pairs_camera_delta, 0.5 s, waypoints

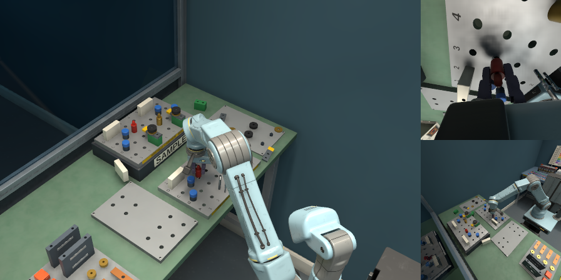R -52 106 1634, -4 75 66, 100 9 -4, 21. Base. Camera 2070, 4 -75 -66

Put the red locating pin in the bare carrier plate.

position x=+0 y=+9 z=+8 grip=-10 | base forward=+0 left=-1 turn_left=+0.0
